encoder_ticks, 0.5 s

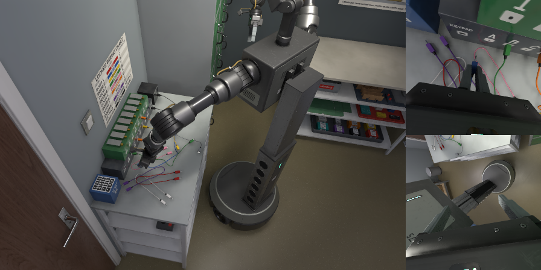R joints -38 141 52 134 -26 43 156, 317 -140 480, -34 44 -83, 59 -59 -55, 110. L joints 32 91 -94 98 -7 -22 125, 286 682 71, 34 25 -91, 60 -80 0, 11. Torso joints 927. Base. Camera -506 1050 1348, 44 -46 -77, -68 -73 5
1614,3656,2635,3573,1754,2541,3821,110,2407,3082,975,3166,1970,1799,3470,11,927,0,0,2048

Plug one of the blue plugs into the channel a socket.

1614,3656,2634,3573,1754,2542,3820,110,2439,3027,1019,3096,1891,1815,3476,0,927,0,0,2048
